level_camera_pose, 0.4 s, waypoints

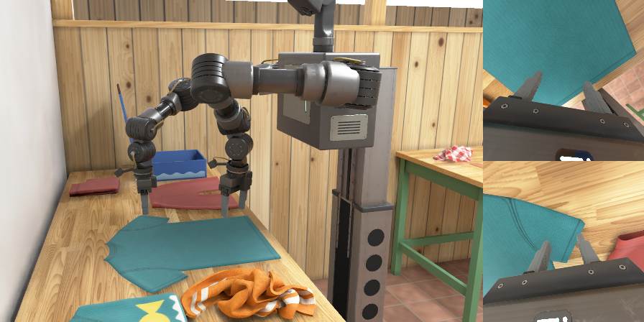R -342 542 1503, 0 100 0, -26 0 97, 50. L -25 484 1336, -9 99 9, 59 -2 80, 80. Base. Camera 590, 0 24 97, 100 0 0
R415636626500600500474500597050 L494621584491599509559498580080 B500500500

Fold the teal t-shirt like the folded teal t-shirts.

R415637626 L496627600487598513563498578069
